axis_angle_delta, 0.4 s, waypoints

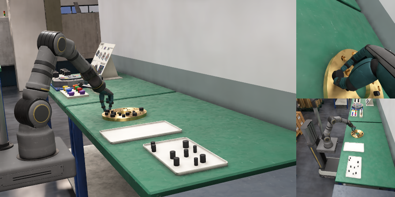R 429 332 34, 0 0 -100, 90 44 0, 10, tips 13 22 105, 13 52 106, 6 37 53. Base. Camera -62 -1412 441, 37 91 -20, 92 -38 -5

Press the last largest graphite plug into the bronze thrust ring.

position: 2.9 -3.2 2.8; rotation: -0.02 -0.04 -1.00 3.0; gripper: 2.0; thumb: 0.0 -0.6 0.0; index: 0.0 0.9 0.0; middle: 0.0 -0.1 0.4
